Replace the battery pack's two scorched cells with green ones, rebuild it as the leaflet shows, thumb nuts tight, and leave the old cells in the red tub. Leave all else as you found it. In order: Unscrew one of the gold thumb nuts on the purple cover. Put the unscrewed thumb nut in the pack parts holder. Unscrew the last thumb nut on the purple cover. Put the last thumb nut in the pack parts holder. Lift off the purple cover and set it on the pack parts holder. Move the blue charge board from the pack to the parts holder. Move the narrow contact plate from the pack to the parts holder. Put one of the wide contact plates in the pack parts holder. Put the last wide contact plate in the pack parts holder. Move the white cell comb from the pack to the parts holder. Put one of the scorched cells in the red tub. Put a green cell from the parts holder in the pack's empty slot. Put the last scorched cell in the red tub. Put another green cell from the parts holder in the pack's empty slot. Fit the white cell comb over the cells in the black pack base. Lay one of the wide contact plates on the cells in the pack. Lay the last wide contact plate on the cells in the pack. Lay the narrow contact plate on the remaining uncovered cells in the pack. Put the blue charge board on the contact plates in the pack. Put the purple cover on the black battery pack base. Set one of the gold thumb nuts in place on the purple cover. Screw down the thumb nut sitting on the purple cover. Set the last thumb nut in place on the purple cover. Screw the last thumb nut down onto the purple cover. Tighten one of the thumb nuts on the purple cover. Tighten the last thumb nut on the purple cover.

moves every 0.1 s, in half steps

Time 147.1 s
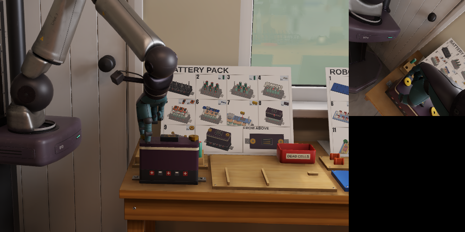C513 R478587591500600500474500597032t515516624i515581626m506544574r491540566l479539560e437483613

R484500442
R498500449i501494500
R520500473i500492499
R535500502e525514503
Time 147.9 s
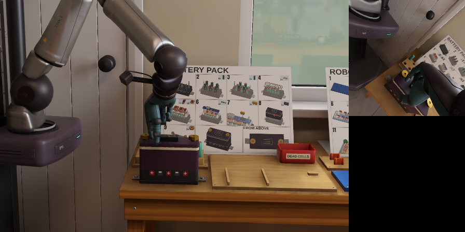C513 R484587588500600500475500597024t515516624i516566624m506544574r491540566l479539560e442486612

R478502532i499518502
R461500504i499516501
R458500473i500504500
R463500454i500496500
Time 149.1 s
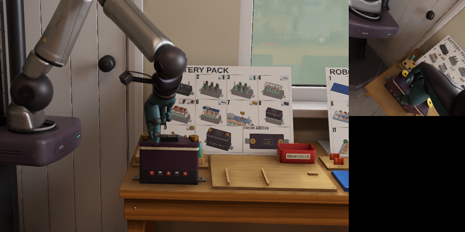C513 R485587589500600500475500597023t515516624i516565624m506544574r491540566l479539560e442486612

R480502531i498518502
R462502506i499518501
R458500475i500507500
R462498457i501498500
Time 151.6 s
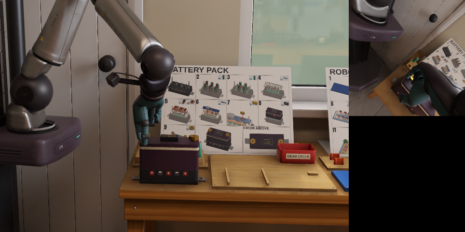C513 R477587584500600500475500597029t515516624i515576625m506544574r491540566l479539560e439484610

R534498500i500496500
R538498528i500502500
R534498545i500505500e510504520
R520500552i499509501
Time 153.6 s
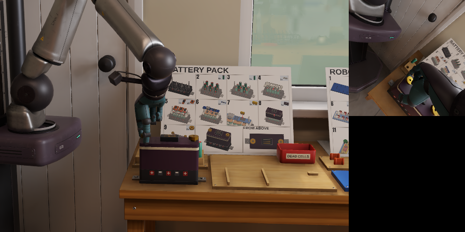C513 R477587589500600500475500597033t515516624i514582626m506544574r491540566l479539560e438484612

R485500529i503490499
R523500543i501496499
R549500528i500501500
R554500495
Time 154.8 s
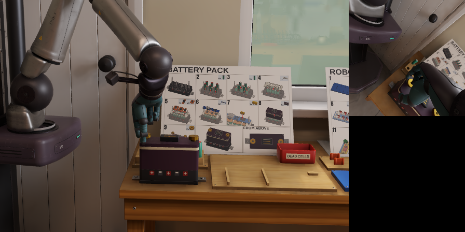C513 R476587592500600500475500597029t515516624i516576625m506544574r491540566l479539560e436483613

R549498528i500501500
R554500495i499502500
R535500468
R499500468e517508494
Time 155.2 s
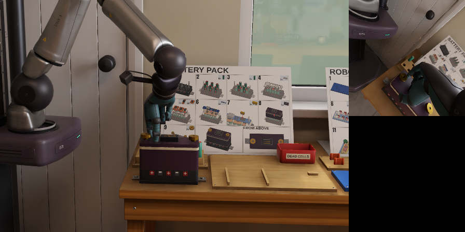C513 R484587591500600500475500597030t515516624i515578625m506544574r491540566l479539560e440485613

R466498485e490496502
R448498486
R444498481
R461498500i503492500
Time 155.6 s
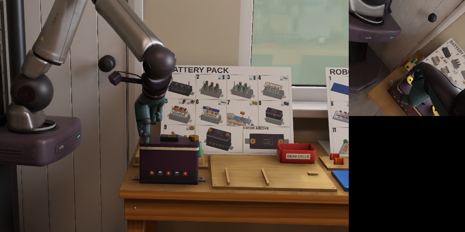C513 R477587589500600500475500597032t515516624i515582625m506544574r491540566l479539560e438484613

R481500529i502490500
R495500538i501497500
R497498527i500501500
Ri499502500
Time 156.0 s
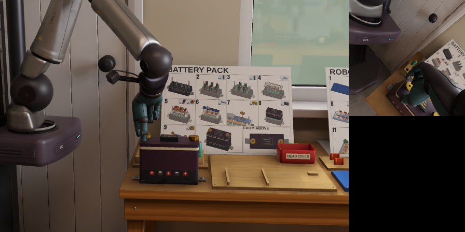C513 R476587594500600500475500597030t515516624i516577625m506544574r491540566l479539560e435482614

hold
R497500499
R502500499
R527500503
R550498502
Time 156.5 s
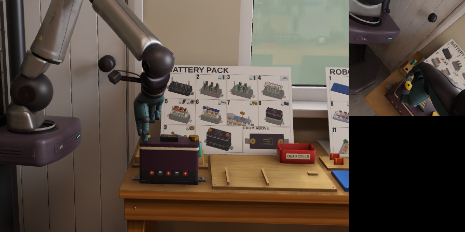C513 R478587594500600500475500597030t515516624i515577625m506544574r491540566l479539560e435482614

R555500486
R535500468
R497500469
R466498483
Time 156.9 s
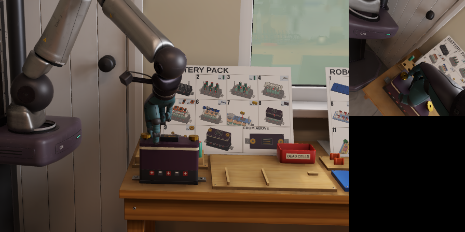C513 R484587591500600500475500597031t515516624i514579625m506544574r491540566l479539560e441485612

R449498485e479488501
R445498480
R461498500i503492500
R485500529i503490500
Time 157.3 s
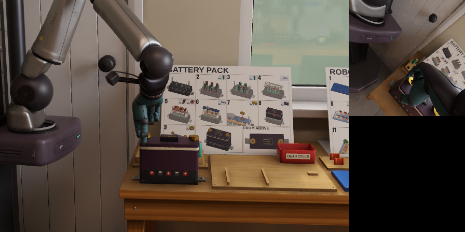C513 R476587590500600500475500597030t515516624i515578625m506544574r491540566l479539560e437483612

R523500543i501495500
R549500528i499500500
R554500495i499502500
R535500468
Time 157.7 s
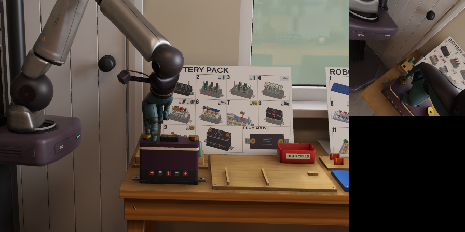C513 R483587593500600500474500597030t515516624i515577625m506544574r491540566l479539560e439484613

R497498469
R466498485i500501500
R448498486e477488502
R444498481i502496500
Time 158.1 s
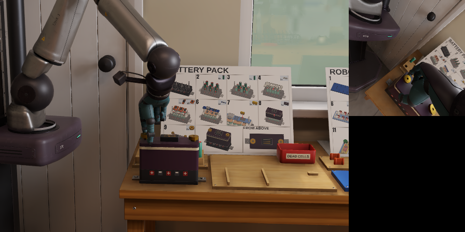C513 R479587590500600500475500597034t515516624i513585625m506544574r491540566l479539560e439484612

R461498500i503492500
R487500528i502490500
R523500543i501497500
R549500528i500501500
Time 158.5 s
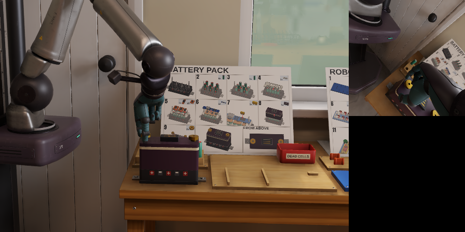C513 R477587593500600500475500597029t515516624i516576625m506544574r491540566l479539560e436482613

R554500495i499502500
R535500468
R497498469
R466498483
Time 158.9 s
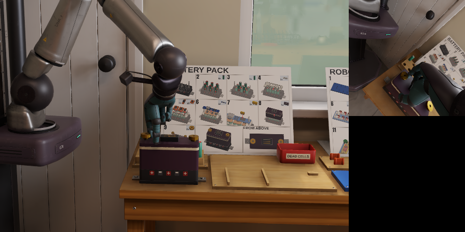C513 R484587591500600500475500597031t515516624i514579625m506544574r491540566l479539560e441485612

R448498486
R444500481e480490499
R461498500i503492500e481492507
R488500530i503490500
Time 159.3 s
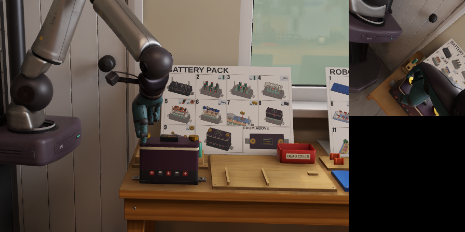C513 R476587590500600500475500597030t515516624i515578625m506544574r491540566l479539560e437483612

R523500543i501497500
R549498528i500501500
R553498493i499502500
R535500469
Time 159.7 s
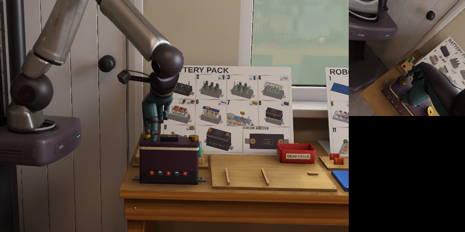C513 R483587593500600500474500597030t515516624i515577625m506544574r491540566l479539560e439484614

R498500471
R466500483
R448498486
R443498479
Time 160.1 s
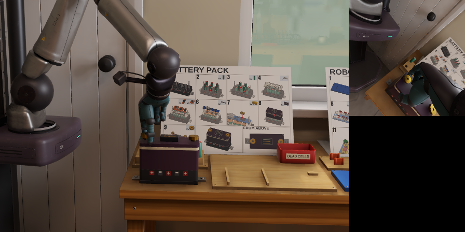C513 R480587591500600500475500597033t515516624i513584625m506544574r491540566l479539560e439484612

R461498500i502493500
R488500530i501492500e485492516
R523500545i500497500
R549500528i499500500
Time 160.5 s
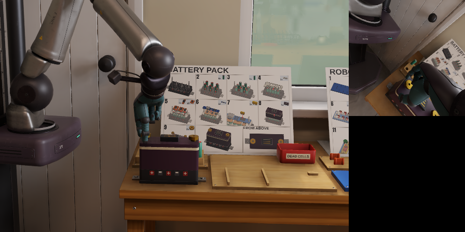C513 R478587594500600500474500597029t515516624i515576625m506544574r491540566l479539560e436482614

R553500493
R535500468i500502500
R499498470
R468498484
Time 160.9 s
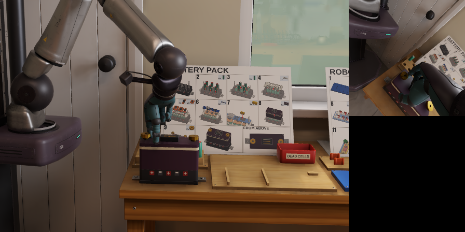C513 R484587591500600500474500597031t515516624i514580625m506544574r491540566l479539560e441485612

R448498488
R446498476i502495500
R462498474i502492500
R480500482i501491500
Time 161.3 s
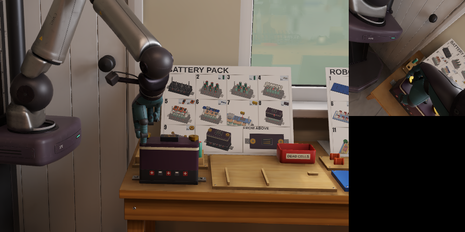C513 R476587588500600500475500597030t515516624i516577625m506544574r491540566l479539560e437483612

Ri500497500
Ri499501500
hold
R498498505
R499498526i500501500
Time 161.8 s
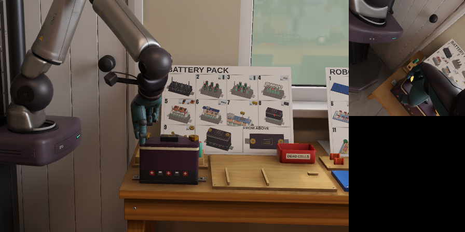C513 R476587588500600500475500597030t515516624i515577625m506544574r491540566l479539560e437483611

R505498547
R527498548e503502520
R552498530
R555500494
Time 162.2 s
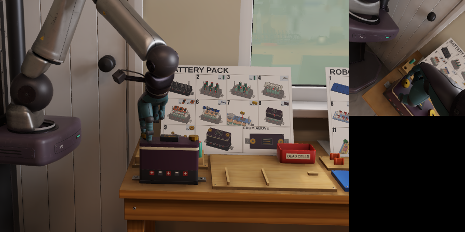C513 R481587594500600500475500597030t515516624i515578625m506544574r491540566l479539560e437483614

R535500469
R497500469
R466500483
R449498485
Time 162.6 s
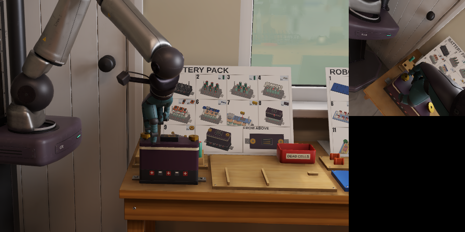C513 R483587591500600500475500597032t515516624i514582625m506544574r491540566l479539560e440485613

R445498480i502495500
R463498499i502492500
R483500530i501492500
R494500541i500497500
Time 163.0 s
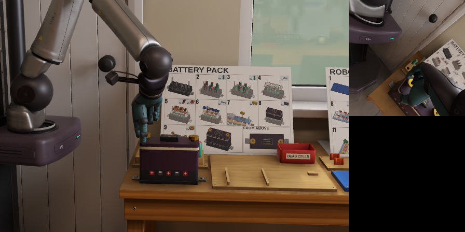C513 R476587592500600500475500597029t515516624i516576625m506544574r491540566l479539560e436482612

Ri499500500
Ri499502500
hold
hold
R508496505t500505500i500495500
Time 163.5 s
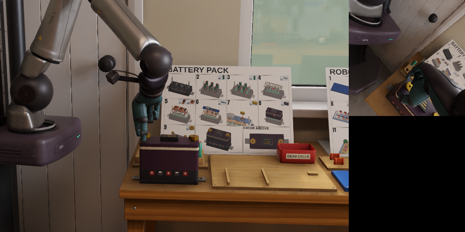C513 R476587594500600500474500597030t515516624i515578625m506544574r491540566l479539560e434482613

R519492510
R517492511t500505500i500495500
R508496505t500504500i500495500
Rt500504500i500495500
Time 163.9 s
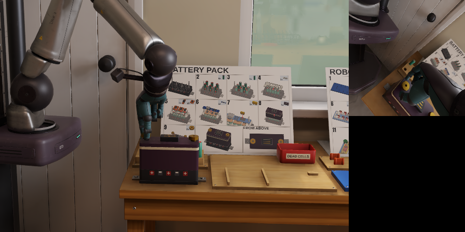C513 R478586596500600500474500597021t515521624i515572625m506544574r491540566l479539560e435482614

Ri500495500
Rt499504500i500495500
Rt499504500i500495500
Rt500504500i500494500
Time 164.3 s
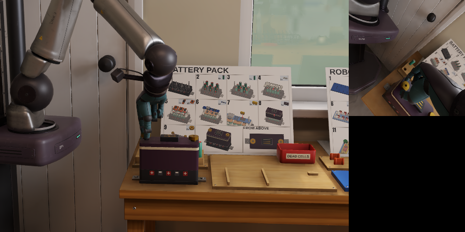C513 R479586596500600500474500597014t515526624i515566626m506544574r491540566l479539560e435482614

Rt500504500i500499500
Rt500501500i500497499
Rt500505499i501492498m500500499r499500499l500500499
Rt501511497i502487496m500500497r500500497l500500497
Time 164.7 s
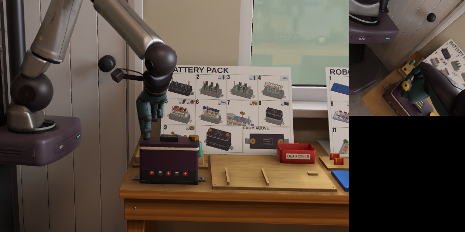C513 R479586596500600500474500597012t515527625i515564626m506544574r490540566l479539560e435482614

Rt501514496i502484495r500500497l501500497
Rm500500497r500500497
R497498499502492499500t502514496m500500497r500500497l501501497
R497498499500454500500m500500497r500500497e521510509
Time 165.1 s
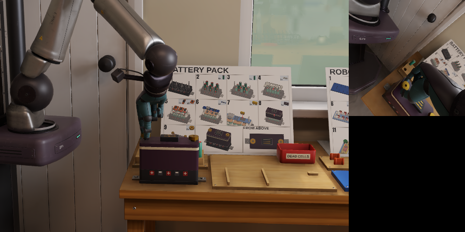C513 R478586596500600500472500596010t515529624i515563625m507544570r490540561l479540555e435482614

R497498499500416500500m500500497r500500497l500500498
R500500500500402500500i503485495m500500497r500500497l500500498
R500498500500412500500
R498500501500424500500m500500497r500501498l500501498e501502480
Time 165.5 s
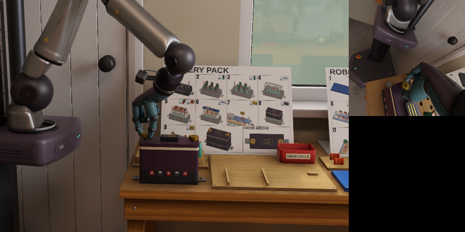C513 R479586596500600500427500568010t515529624i516563625m507544566r491540558l479540553e439484615

R497498499500436500500e489496453
R497498499500456500500m500500497r499501499
R499496498
R498492501i501486496m500501498r499501499l500501499
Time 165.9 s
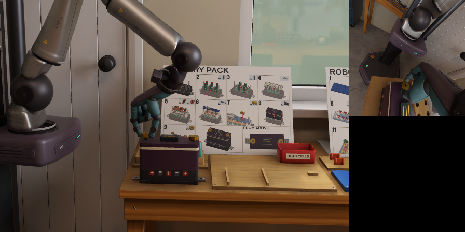C513 R479586596500600500412500548010t515528624i516563625m507544563r490541557l479541552e438484610

R498490501
R497490499
Rr500502499
hold
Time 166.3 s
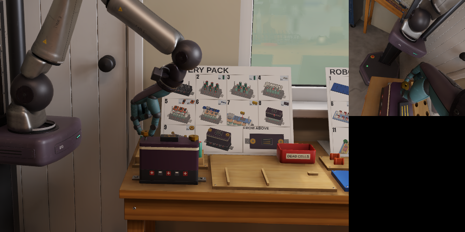C513 R479585596500600500412500548010t515529624i515563625m507545562r490543556l478542551e437483610

hold
R498478501
R501458502
R513446512500506500500
R528454524500512500500
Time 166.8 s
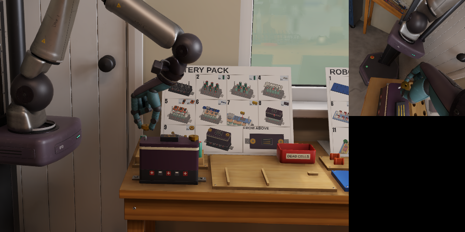C513 R479579596500600500413500549010t515529624i515563625m507545562r490543556l478542551e435482610

R555480543500522500500
R576508559500530500500
R588528569500534500500
R592534574502534499500
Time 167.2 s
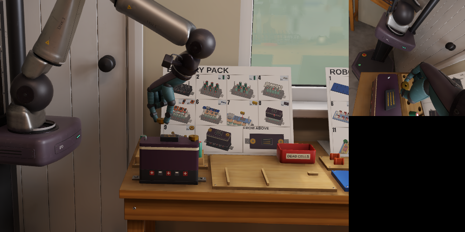C513 R489578603500600500420500560010t515529624i515563625m507545562r490543556l478542551e441485611

R592538574502536499500
R592540574502536499500
R592544574499538498500
R592544574499536498500
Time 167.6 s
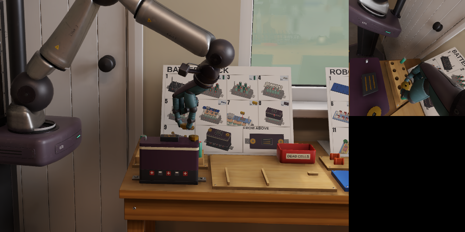C513 R507586618499600500436499577010t515529624i515563625m507545562r490543556l478542551e452492613

R590546573501538497500
R587548572501538497500
R583556567501536497500e555554522
R580566564501530497500
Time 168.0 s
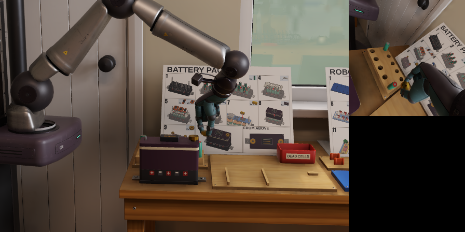C513 R521593629499600500452500588010t515529624i515563625m507545562r490543556l478542551e462501615

R564578551501524497500
R548584537501518497500
R527576520
R512560508
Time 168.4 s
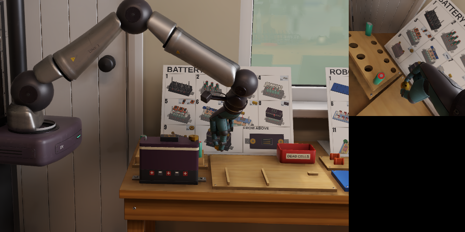C513 R532608638499600500465500594010t515529624i515563625m507545562r490543556l478542551e470511618

R501536502
R497516499
hold
hold
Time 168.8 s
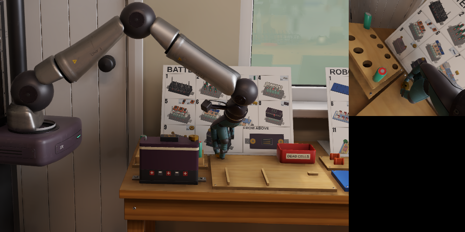C513 R533613639500600500466500594010t515529624i515563625m507545562r490543556l478542551e472513618

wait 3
R497496497
hold
hold
R499498498
hold
hold
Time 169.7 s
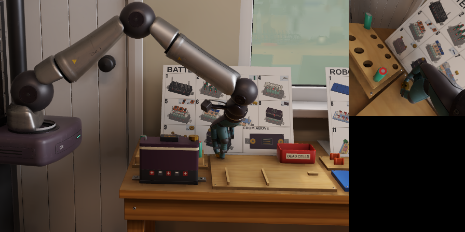C513 R533612638500600500466500594010t515529624i515563625m507545562r490543556l478542551e472513618

R497500499t502510498i502489497
Rt501504499i501496499
Rt500499500i500501500
R497494499t500497500i500503500
